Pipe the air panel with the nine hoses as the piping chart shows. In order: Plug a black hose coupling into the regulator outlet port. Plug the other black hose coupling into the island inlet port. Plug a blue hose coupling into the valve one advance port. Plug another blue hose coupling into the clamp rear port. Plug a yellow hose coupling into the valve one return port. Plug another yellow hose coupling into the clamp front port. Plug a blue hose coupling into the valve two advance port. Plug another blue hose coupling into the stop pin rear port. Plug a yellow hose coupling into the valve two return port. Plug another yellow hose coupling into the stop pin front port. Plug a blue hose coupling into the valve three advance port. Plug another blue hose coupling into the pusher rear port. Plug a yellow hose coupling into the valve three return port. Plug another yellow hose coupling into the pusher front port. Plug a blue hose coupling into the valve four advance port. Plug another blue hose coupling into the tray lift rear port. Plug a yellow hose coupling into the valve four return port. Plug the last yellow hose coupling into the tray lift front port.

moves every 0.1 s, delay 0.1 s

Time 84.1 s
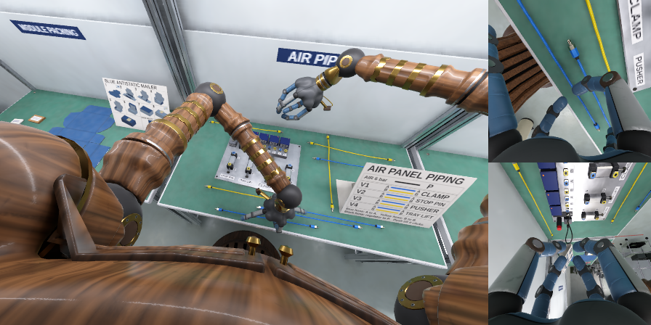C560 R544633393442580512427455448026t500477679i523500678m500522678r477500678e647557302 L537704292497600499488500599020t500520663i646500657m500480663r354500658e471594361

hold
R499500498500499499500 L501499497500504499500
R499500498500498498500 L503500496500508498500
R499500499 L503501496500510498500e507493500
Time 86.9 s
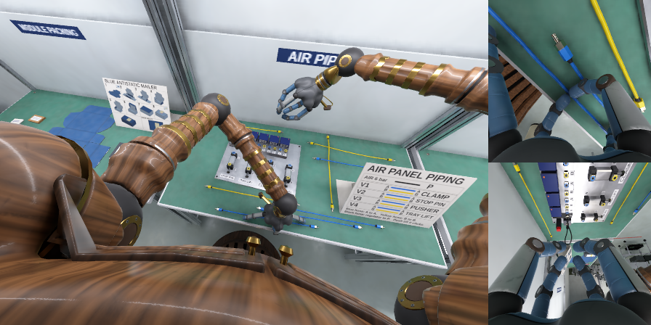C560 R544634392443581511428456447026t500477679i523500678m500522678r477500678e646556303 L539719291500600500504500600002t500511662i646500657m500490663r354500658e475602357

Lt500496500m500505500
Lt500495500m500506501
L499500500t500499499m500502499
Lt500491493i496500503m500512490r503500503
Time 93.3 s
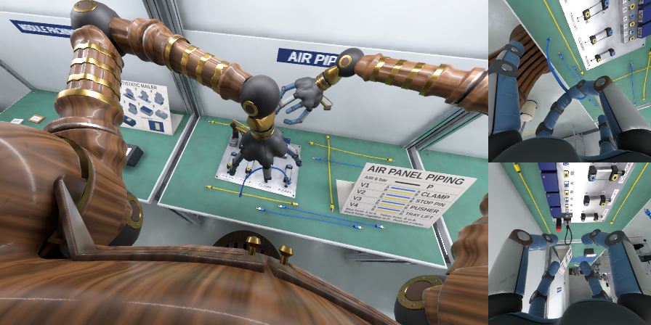C560 R545634392443581511428456447070t500456679i545500679m500545679r455500679e647556302 L517624320517599495489506599000t500509664i616500677m500492664r384500677e409546359

L474469534498495496500e442502476
L475470533498495496500e448502475
L475470533498494495500e455505474
L474470534498494495500e459507474
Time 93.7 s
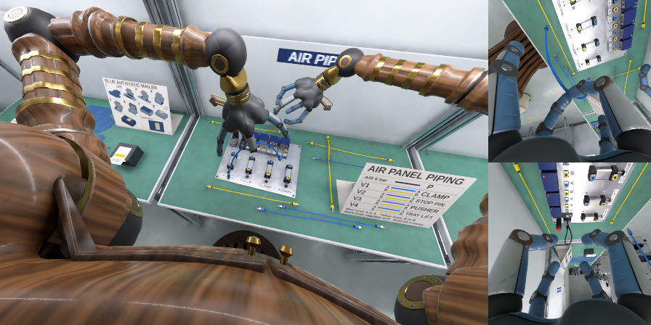C560 R545634392443581511428456447070t500456679i545500679m500545679r455500679e647556302 L506610335525597494481511598000t500509664i616500677m500492664r384500677e385547347

L474470534498494495500e465506475
L475470534498495495500e471508478
L475470534498495495500e476506480
L475470533498495495500e481506483
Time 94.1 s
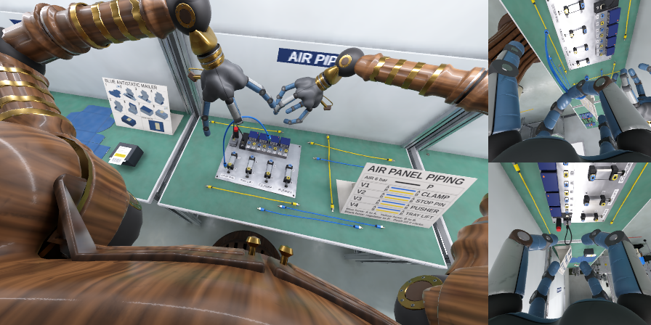C560 R545634392443581511428456447070t500456679i545500679m500545679r455500679e647556302 L494597351534594493475516595000t500509664i616500677m500492664r384500677e370550336

L476470533498494496500e486504487
L481472533498494495500e493502492
L488475533498495495500e498502498
L495479533498495495500e502502503
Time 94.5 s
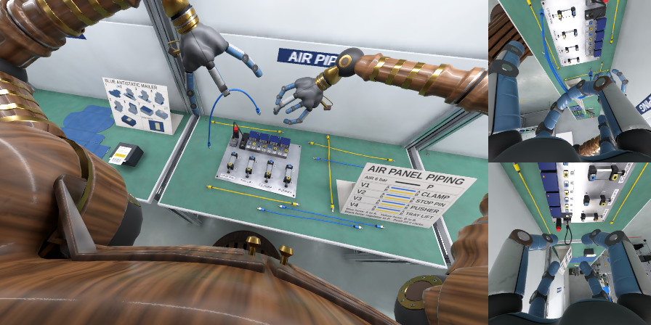C560 R545634392443582511427456447070t500456679i545500679m500545679r455500679e647556303 L486586364541591493469521593000t500509664i616500677m500492664r384500677e365551331

L501481533498494495500e507502508
L507484532498494495500e512500512
R500499498 L514487532499494495500e517499516
R495499499 L521490532499494495500e520501519
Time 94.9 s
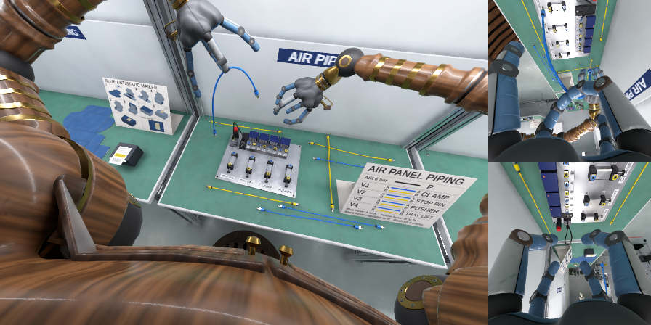C560 R545634392443582510427456447070t500456679i545500679m500545679r455500679e647556302 L488577381549587494463528589000t500509664i616500677m500492664r384500677e369551335

R489499501 L527493531499494495500t500481483e524503522
R480499503 L534497531499494495500e528503524
R472499504 L538499531499494495500e530504524
R469500505 L537499529499495495500e531505523
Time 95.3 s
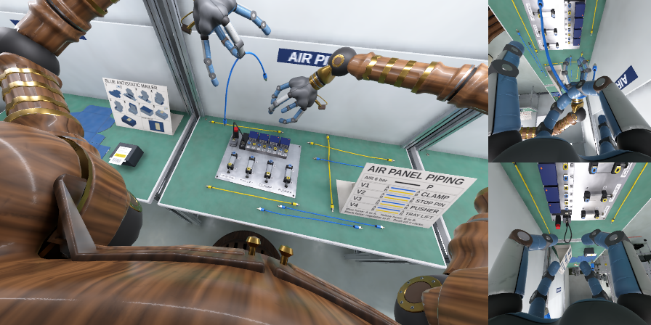C560 R536634394443582510428456447070t500456679i545500679m500545679r455500679e642556307 L501576396556583495458533584000t500509664i616500677m500492664r384500677e380552344

R470499504 L534499526500495495500e529505520
R477499502 L530499521500495496500e525504516
R485498501 L526499517500496496500e523503514
R494498500 L523499514500497497500e519504511
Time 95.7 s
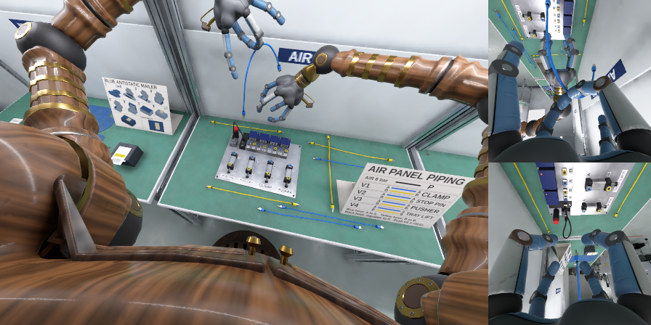C561 R526634395443582510427456447070t500456679i545500679m500545679r455500679e635554312 L515575407561579497455538581000t500509664i616500677m500492664r384500677e391553351

L519500511500497497500e516504509
R501499498 L515500508
L510499505500498499500
L505499502
